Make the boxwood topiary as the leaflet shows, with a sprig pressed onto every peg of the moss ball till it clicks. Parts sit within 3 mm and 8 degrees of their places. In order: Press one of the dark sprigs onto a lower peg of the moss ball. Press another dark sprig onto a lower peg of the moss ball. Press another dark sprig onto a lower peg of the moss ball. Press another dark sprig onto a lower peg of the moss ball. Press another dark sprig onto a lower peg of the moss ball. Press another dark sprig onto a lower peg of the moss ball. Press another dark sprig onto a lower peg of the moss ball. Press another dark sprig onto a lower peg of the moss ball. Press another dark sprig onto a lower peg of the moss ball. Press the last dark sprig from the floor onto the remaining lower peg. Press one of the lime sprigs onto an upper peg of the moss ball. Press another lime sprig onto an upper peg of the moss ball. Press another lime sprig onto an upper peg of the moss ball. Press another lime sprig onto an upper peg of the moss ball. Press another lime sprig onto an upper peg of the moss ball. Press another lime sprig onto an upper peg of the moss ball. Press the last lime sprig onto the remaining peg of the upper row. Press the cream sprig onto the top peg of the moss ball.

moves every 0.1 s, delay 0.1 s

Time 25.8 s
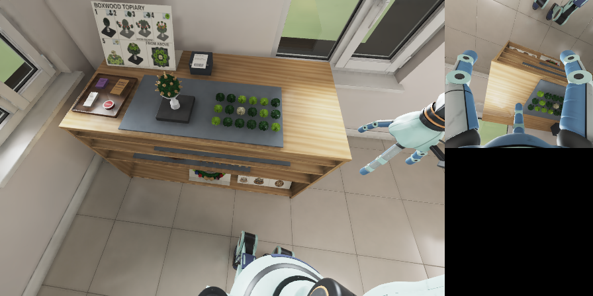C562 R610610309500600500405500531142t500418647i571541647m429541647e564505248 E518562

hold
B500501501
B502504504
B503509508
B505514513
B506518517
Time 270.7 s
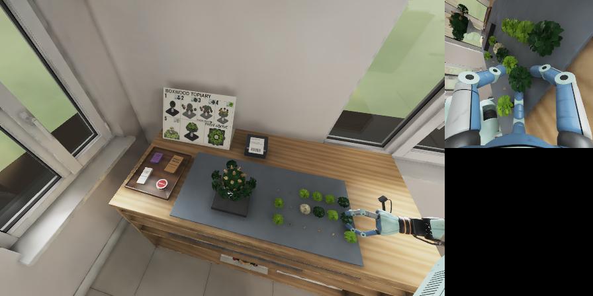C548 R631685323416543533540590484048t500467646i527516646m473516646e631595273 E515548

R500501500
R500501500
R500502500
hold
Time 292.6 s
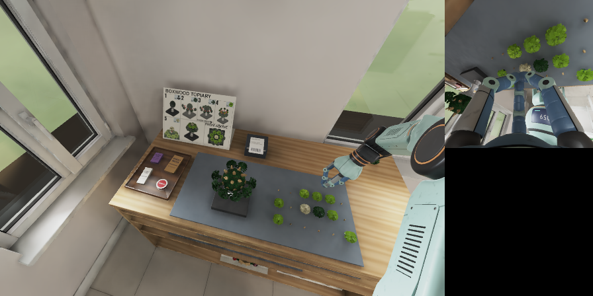C548 R605658348462592493530505405000t500494647i506503647m495504647e592548293 E515548

hold
hold
hold
hold
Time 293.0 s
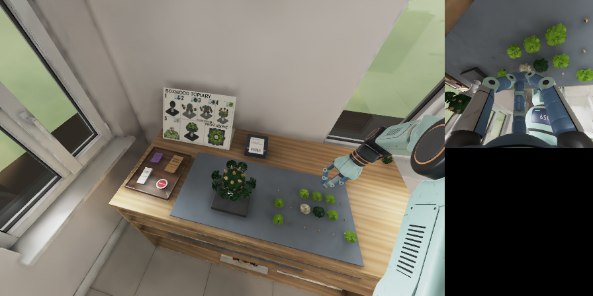C548 R605658348462592493530505405000t500494647i506503647m495504647e592548293 E515548

hold
hold
hold
hold
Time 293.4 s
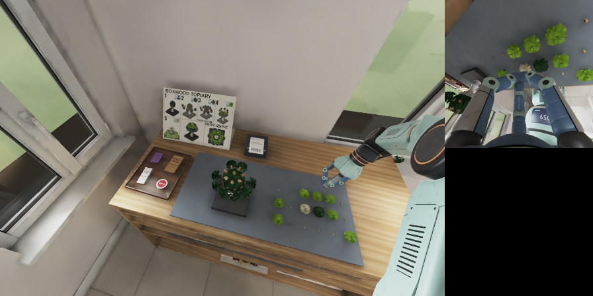C548 R605658348462592493530505405000t500494647i506503647m495504647e592548293 E515548

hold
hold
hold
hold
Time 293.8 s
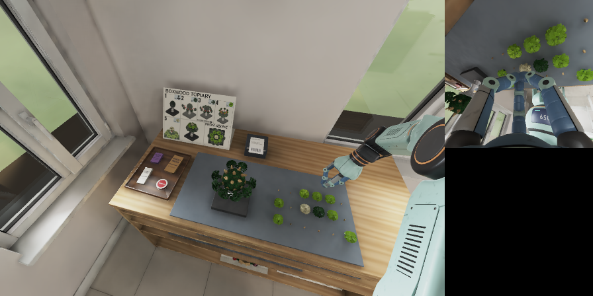C548 R605658348462592493530505405000t500494647i506503647m495504647e592548293 E515548

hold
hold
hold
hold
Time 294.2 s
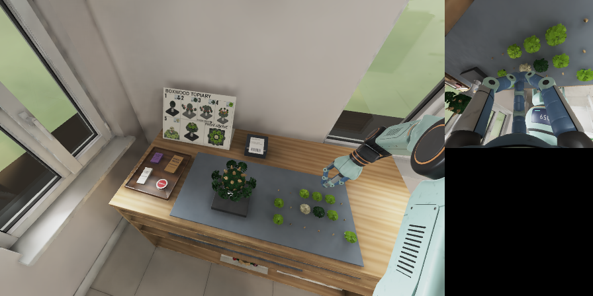C548 R605658348462592493530505405000t500494647i506503647m495504647e592548293 E515548

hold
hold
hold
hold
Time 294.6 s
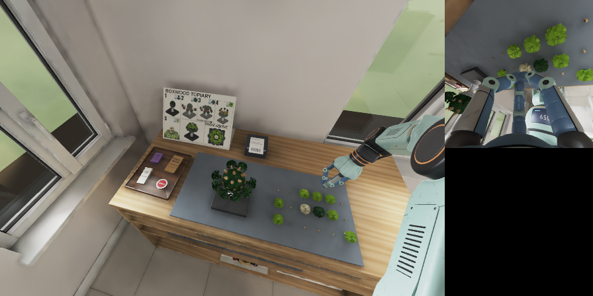C548 R605658348462592493530505405000t500494647i506503647m495504647e592548293 E515548

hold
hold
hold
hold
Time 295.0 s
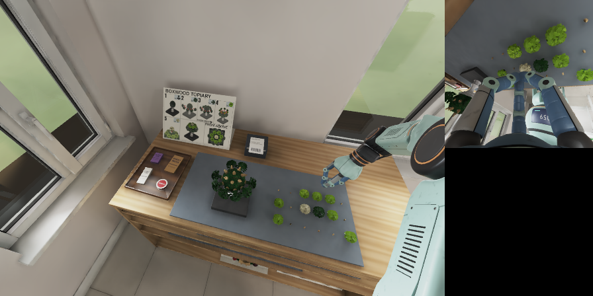C548 R605658348462592493530505405000t500494647i506503647m495504647e592548293 E515548

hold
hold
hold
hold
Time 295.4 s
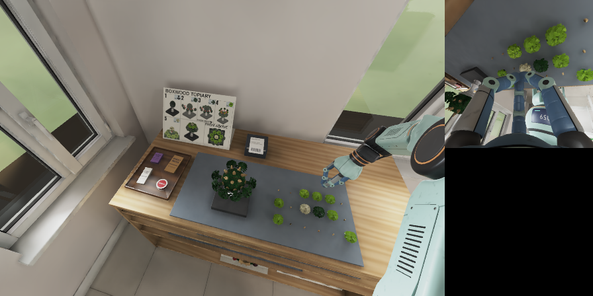C548 R605658348462592493530505405000t500494647i506503647m495504647e592548293 E515548

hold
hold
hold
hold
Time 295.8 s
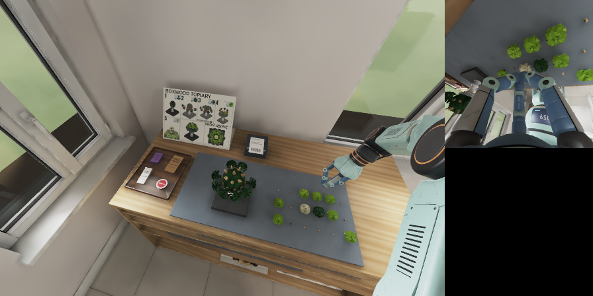C548 R605658348462592493530505405000t500494647i506503647m495504647e592548293 E515548

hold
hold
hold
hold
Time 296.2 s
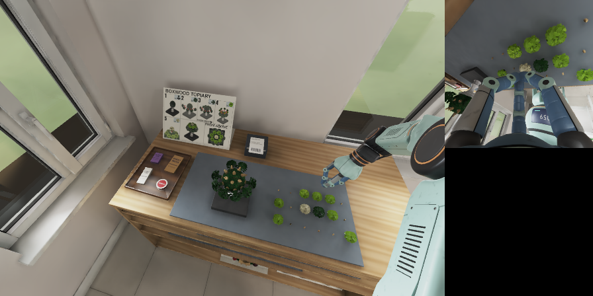C548 R605658348462592493530505405000t500494647i506503647m495504647e592548293 E515548

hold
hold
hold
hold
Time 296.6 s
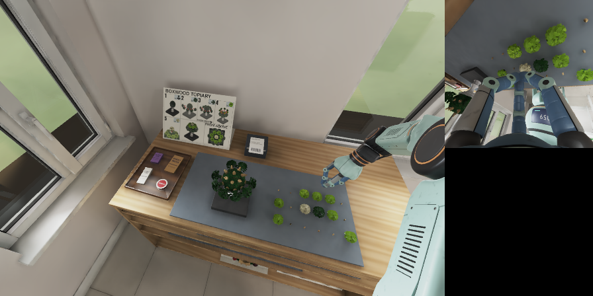C548 R605658348462592493530505405000t500494647i506503647m495504647e592548293 E515548

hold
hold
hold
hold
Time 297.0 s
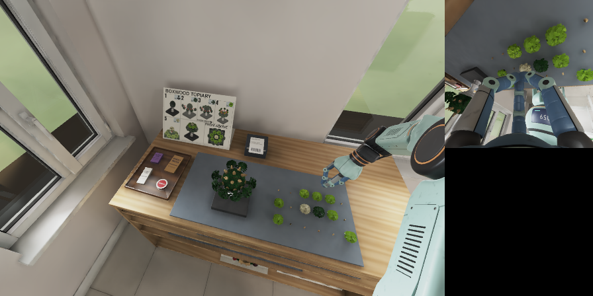C548 R605658348462592493530505405000t500494647i506503647m495504647e592548293 E515548

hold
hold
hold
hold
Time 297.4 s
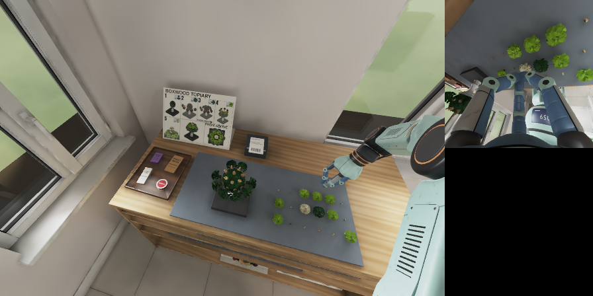C548 R605658348462592493530505405000t500494647i506503647m495504647e592548293 E515548

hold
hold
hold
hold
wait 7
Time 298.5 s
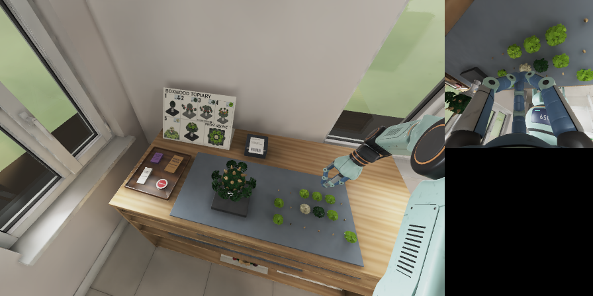C548 R605658348462592493530505405000t500494647i506503647m495504647e592548293 E515548

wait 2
E491500
E472501
E445501
E416502
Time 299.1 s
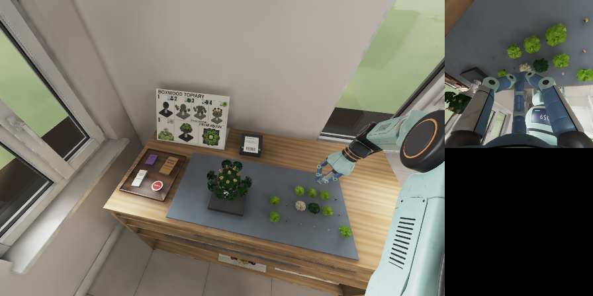C548 R593658358463592489539505408000t500494647i506503647m495504647e585548302 E509548

E389502
E366503
E349503
E336503
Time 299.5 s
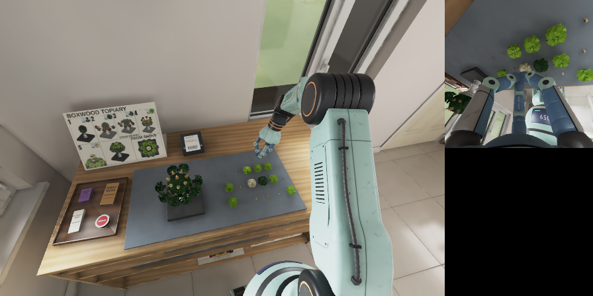C549 R516658388473592472580505441000t500494647i506503647m495504647e537548337 E479549

E330503
E332503
E340503
E353502
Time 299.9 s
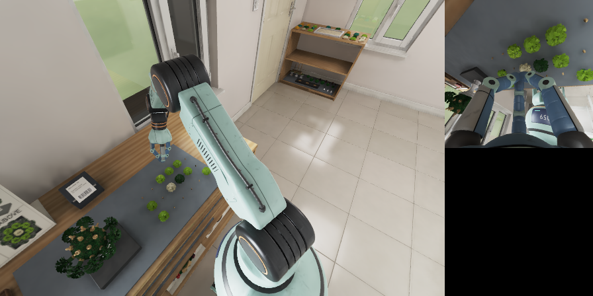C549 R406658360499592462599505510000t500494647i506503647m495504647e457548336 E437549

E373502
E399502
E427501
E457501
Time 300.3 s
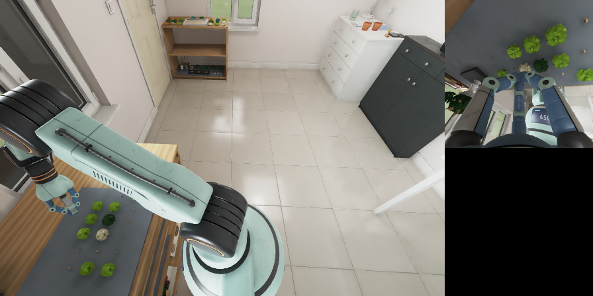C550 R357658301517592466583505555000t500494647i506503647m495504647e413548304 E409550

hold
hold
hold
hold
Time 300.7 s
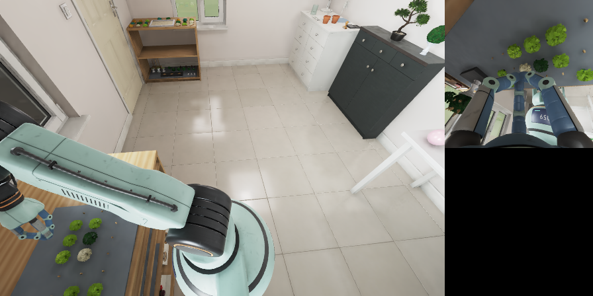C550 R352658291519592467579505561000t500494647i506503647m495504647e408548298 E405550

hold
hold
hold
hold
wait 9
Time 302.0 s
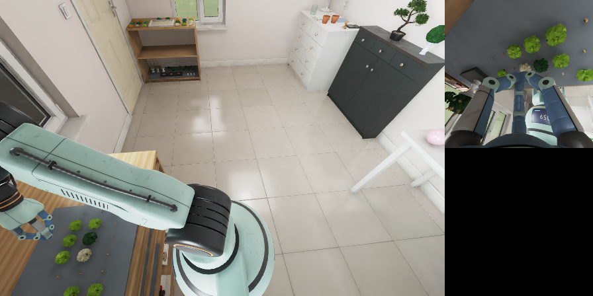C550 R352658291519592467579505561000t500494647i506503647m495504647e408548298 E405550

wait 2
E502500
E511500
E526501
E545502
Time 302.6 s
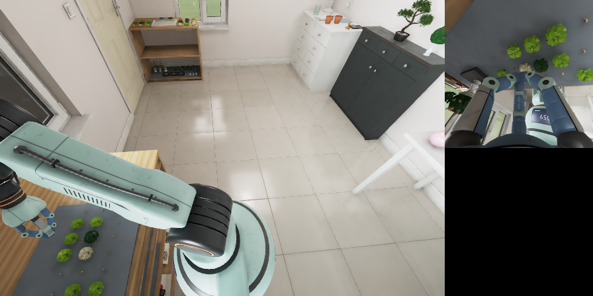C550 R355658297518592466582505558000t500494647i506503647m495504647e411548301 E407550

E565502
E585503
E603504
E620505
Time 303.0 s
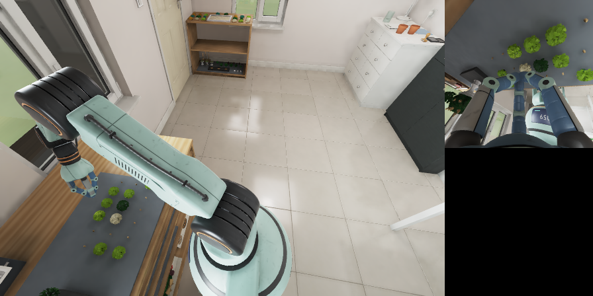C551 R384657341506592462596505528000t500494647i506503647m495504647e438547326 E426551

E636505
E650505
E662506
E672506
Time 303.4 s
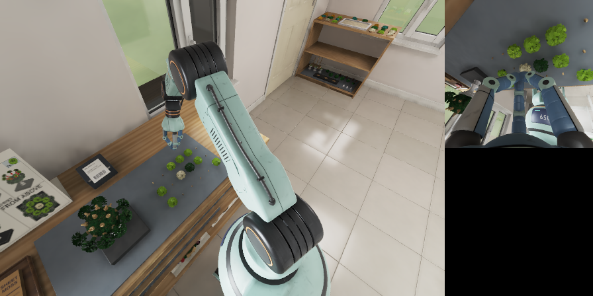C552 R470657388483592466594505466000t500494647i506503647m495504647e505547344 E462552

E680507
E686507
E689507
E691507
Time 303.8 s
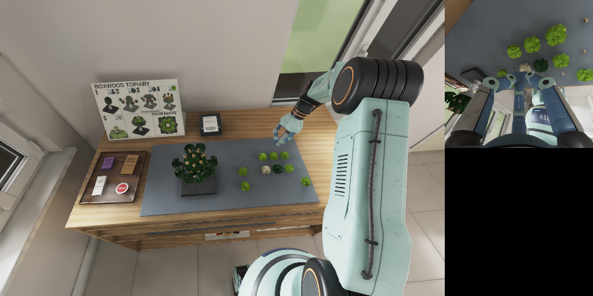C554 R590656362463592489541505409000t500494647i506503647m495504647e584546306 E508554

E689507
E685507
E679507
E671507
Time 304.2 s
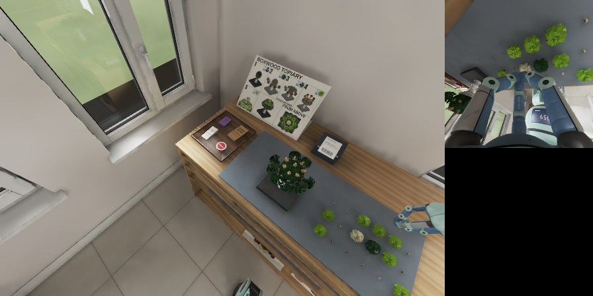C555 R655656256466592519463505407000t500494647i506503647m495504647e611546222 E554556

E660506
E647505
E632505
E615504
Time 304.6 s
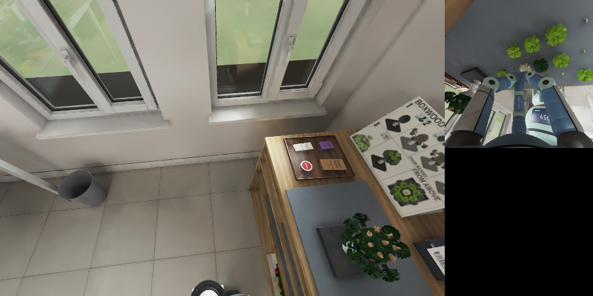C557 R636656155485592535413505450000t500494647i506503647m495504647e580545156 E593557

E597504
E579503
E558502
E537501
